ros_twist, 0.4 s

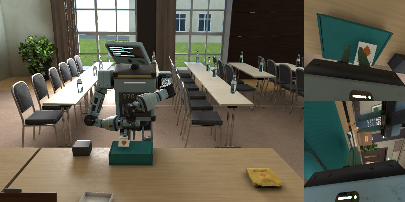R 409 -63 149, 99 -1 -10, 10 2 99, 0. L 502 -9 180, -2 0 -100, -2 -100 0, 24. Base. Camera 2158 99 941, -96 2 -29, 2 100 1

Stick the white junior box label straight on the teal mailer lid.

right_twist: {linear: {x: 0.017, y: 0.117, z: -0.010}, angular: {x: 0.00, y: 0.00, z: 0.00}}
right_gripper: {position: 0.001}
left_twist: {linear: {x: 0.000, y: 0.000, z: 0.000}, angular: {x: 0.00, y: 0.00, z: 0.00}}
left_gripper: {position: 0.024}
cmd_vel: {linear: {x: 0.000, y: 0.000}, angular: {z: 0.000}}
